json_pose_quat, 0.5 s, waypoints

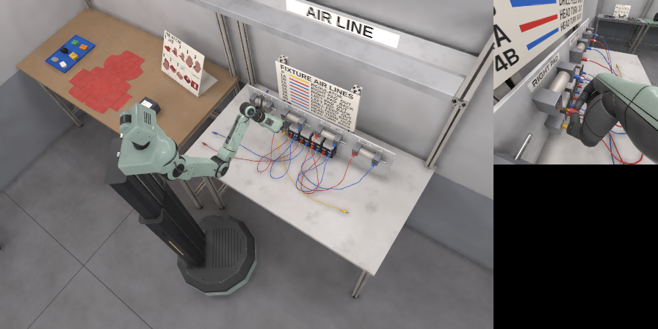R 567 438 183, 22 44 -87, 77 -63 -13, 1, tips 23 41 129, 24 67 131, 8 54 76, -13 52 67. Base. Camera 609 -826 1925, -12 50 -86, 99 -2 -15
{"arm": {"position": [0.567, 0.438, 0.183], "rotation": [0.160, -0.881, -0.398, -0.197], "gripper": 0.001, "thumb": [0.023, 0.041, 0.129], "index": [0.024, 0.067, 0.131], "middle": [0.008, 0.054, 0.076], "ring": [-0.013, 0.052, 0.067]}, "base": [0.000, 0.000, 0.000]}

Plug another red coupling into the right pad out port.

{"arm": {"position": [0.573, 0.444, 0.182], "rotation": [0.163, -0.875, -0.409, -0.200], "gripper": 0.000, "thumb": [0.024, 0.048, 0.126], "index": [0.025, 0.060, 0.128]}}
